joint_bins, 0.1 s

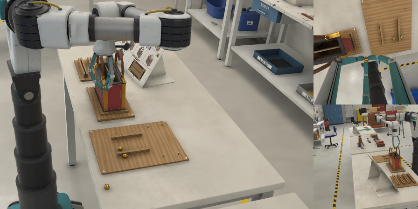R joints 94 31 -102 129 -94 80 58, 290 -34 178, 0 0 -100, -77 -64 0, 12, tips 0 -12 199, 12 7 199, -10 7 199. Torso joints 481. Base. Camera -138 -1256 909, 41 75 -53, 90 -43 8

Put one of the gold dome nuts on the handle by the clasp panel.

128 124 129 125 129 128 115 0 128 128 128 128 128 128 128 128 128 128 128 128 128
